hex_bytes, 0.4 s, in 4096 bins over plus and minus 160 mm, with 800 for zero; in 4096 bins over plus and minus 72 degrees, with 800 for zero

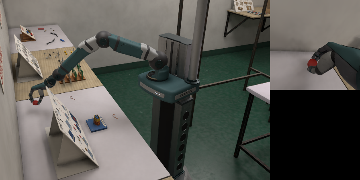R -608 845 1410, -23 94 -24, -94 -16 29, 29, tips 15 23 124, 21 66 126, 4 68 125. Base. Camera 916, 1 47 88, 100 -2 0

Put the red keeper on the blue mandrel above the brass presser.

8E63F15BA69889F760DA280A82F7F38077E97FF800800800800800800
